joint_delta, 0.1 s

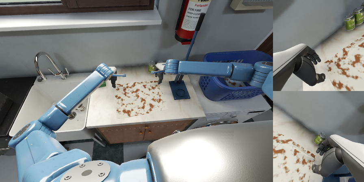R joints 64 31 -90 99 29 -70 80, 752 -52 1027, -1 1 -100, 100 0 -1, 53, tips 21 29 177, 30 104 178, 6 104 178, -18 105 173, -39 107 155. L joints 33 48 -47 102 30 -64 45, 749 306 1022, -1 1 -100, -100 1 1, 54, tips 21 -29 177, 30 -104 178, 5 -104 178, -18 -105 173, -39 -107 155. Torso joints 651. Camera 122 185 1791, 56 -5 -82, -9 -100 0

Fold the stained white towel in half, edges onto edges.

R489513495517487508499498t500501500i500499500m500499500r500499500l500499500 L476507502524478495527498t500499500i500500500m500501500r500501500l500501500
